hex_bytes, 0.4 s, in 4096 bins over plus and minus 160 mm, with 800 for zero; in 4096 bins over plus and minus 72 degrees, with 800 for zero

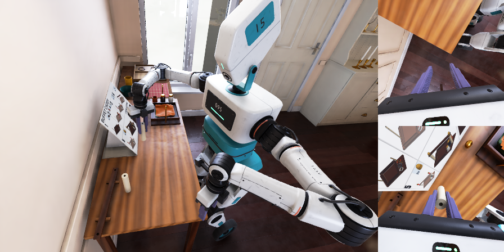R -201 697 771, -1 100 -1, 80 1 60, 26. L 128 659 315, 0 100 0, 68 0 73, 55. Base. Camera 837, 6 64 77, 100 -9 0

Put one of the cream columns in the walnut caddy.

C3BBB76E480380283AFF880080080080080080091B800800800
